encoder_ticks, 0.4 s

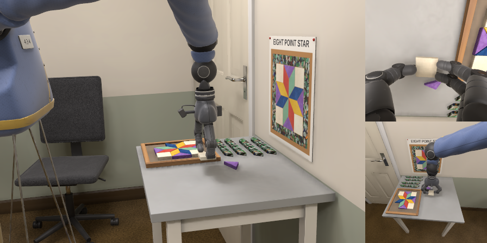R joints 102 29 -119 112 -66 1 78, 683 -108 60, 1 -1 -100, -6 100 -1, 41, tips 0 -32 159, 15 31 160, -15 31 160. Torso joints 705. Base. Camera 536 -1298 446, 6 97 -22, 100 -7 -4
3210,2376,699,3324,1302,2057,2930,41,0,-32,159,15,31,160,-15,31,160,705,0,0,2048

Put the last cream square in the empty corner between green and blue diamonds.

3189,2271,737,3359,1289,2041,3061,26,0,-26,157,15,27,159,-15,27,159,704,0,0,2048
